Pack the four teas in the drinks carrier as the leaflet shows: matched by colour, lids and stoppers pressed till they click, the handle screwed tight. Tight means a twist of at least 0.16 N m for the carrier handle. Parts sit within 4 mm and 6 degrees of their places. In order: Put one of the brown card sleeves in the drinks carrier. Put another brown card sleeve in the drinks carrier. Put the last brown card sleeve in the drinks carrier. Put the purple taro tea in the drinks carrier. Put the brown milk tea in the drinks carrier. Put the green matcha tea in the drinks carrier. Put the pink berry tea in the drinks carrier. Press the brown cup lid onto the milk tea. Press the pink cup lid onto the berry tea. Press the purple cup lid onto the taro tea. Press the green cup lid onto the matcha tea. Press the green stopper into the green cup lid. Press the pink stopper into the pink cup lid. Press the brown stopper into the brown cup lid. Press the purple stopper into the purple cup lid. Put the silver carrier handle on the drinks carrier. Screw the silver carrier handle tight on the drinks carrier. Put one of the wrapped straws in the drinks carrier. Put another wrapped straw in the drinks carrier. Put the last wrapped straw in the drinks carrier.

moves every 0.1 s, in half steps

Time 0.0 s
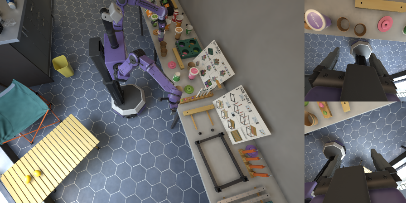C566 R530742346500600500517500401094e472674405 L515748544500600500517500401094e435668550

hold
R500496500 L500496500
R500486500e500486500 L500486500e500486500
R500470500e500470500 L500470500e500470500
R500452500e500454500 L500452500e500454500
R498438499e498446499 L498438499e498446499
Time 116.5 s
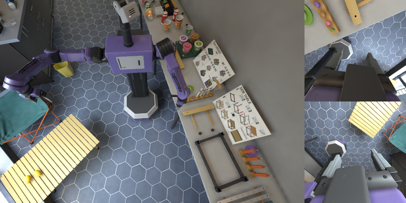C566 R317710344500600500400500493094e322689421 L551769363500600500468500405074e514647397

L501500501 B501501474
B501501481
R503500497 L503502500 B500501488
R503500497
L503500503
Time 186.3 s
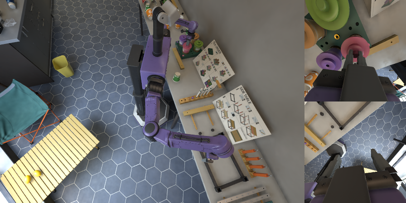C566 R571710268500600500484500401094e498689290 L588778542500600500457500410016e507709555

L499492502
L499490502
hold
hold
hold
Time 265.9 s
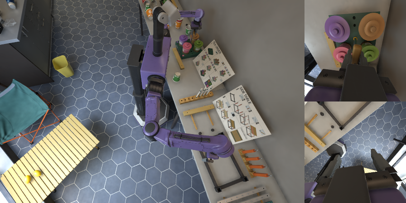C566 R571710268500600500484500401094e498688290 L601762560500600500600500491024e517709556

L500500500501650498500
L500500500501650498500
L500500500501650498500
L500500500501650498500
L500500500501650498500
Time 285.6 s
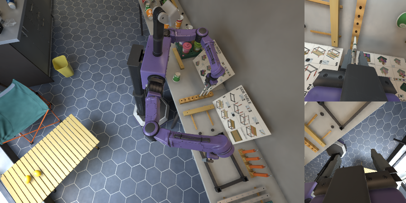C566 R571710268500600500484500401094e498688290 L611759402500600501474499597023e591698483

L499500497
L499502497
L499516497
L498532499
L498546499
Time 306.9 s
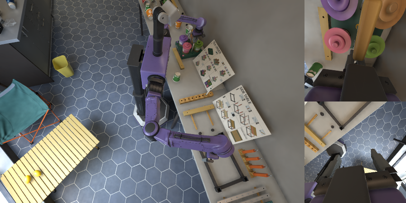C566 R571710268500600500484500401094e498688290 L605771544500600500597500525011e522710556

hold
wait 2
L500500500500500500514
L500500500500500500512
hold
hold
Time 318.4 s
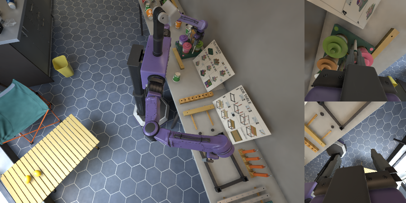C566 R571710268500600500484500401094e498688290 L607771535500600500418500443011e526705556

hold
hold
L500500500500500500514
L500500500499500502512
hold
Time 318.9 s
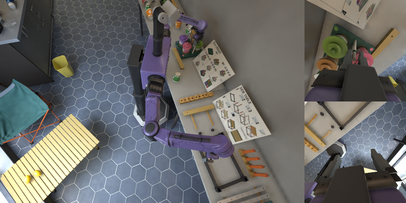C566 R571710268500600500484500401094e498688290 L607771535500600500418500443023e526705556

L500500500
hold
hold
hold
hold
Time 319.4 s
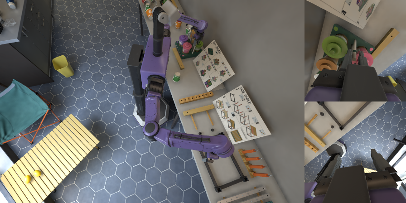C566 R571710268500600500484500401094e498688290 L607771535500600500418500443023e526705556

hold
hold
L500480500
L499456497
L500422493
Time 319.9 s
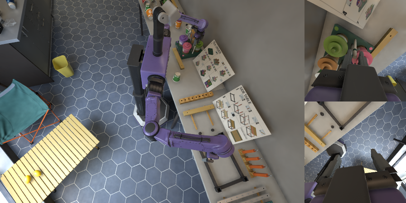C566 R571710268500600500484500401094e498688290 L607767535500600500418500443023e526705556

L499402481500500500510
L498402451
L500416417500500500534
L499432386
L499444370500500500530
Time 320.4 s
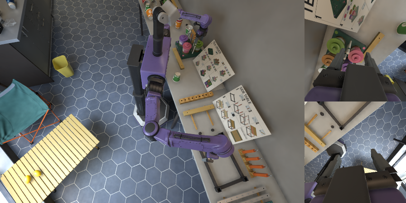C566 R571710268500600500484500401094e498688290 L607750522501600500418500443078e529704555

L498450360
L499452358
L499454358
L497456365
L497464385e578482469
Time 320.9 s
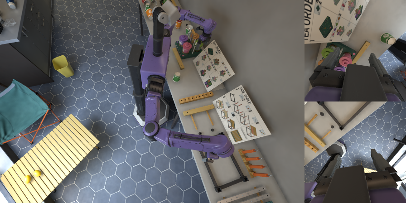C566 R571710268500600500484500401094e498688290 L607742497501600500418501443092e544700551

L496472410e563488471
L498482443
hold
hold
hold
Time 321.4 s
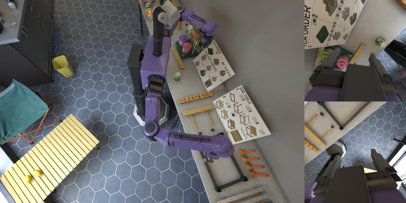C566 R571710268500600500484500401094e498688290 L606738485500600500418500443092e553698548

hold
hold
hold
hold
hold
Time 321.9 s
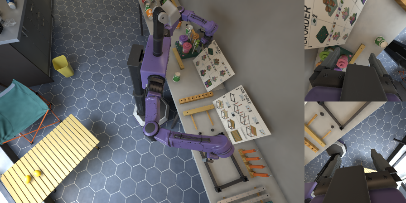C566 R571710268500600500484500401094e498688290 L606738485500600500418500443092e553698548

hold
hold
hold
hold
hold
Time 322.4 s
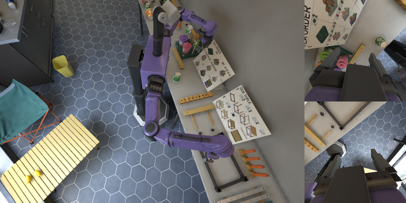C566 R571710268500600500484500401094e498688290 L606738485500600500418500443092e553698548

done
